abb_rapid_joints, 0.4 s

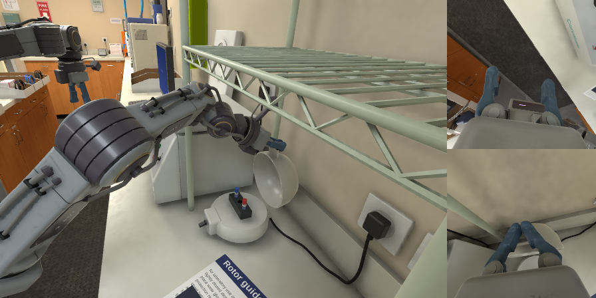R joints 146 30 27 76 52 8 -18, 569 -427 235, 72 -52 -45, -59 -81 0, 0. L joints 163 -6 16 71 50 -92 -33, 393 163 273, 0 0 -100, 0 -100 0, 72. Torso joints 572. Base. Camera 58 -596 484, 74 49 -46, 56 -83 4
T_ROB_R: MoveAbsJ [146.4,29.8,27.5,76.3,52.4,8.3,-18.5], vmax, fine, tool0;
T_ROB_R: g_MoveTo 0.0;
T_ROB_L: MoveAbsJ [163.2,-6.5,15.7,70.8,50.3,-92.0,-33.4], vmax, fine, tool0;
T_ROB_L: g_MoveTo 72.0;
Set_torso [572.3];
Set_base [0.0,0.0,0.0];

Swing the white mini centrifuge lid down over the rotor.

T_ROB_R: MoveAbsJ [156.9,32.8,29.7,101.8,62.9,15.3,-4.1], vmax, fine, tool0;
T_ROB_R: g_MoveTo 0.1;
T_ROB_L: MoveAbsJ [163.3,-6.5,15.6,70.8,50.3,-92.1,-33.4], vmax, fine, tool0;
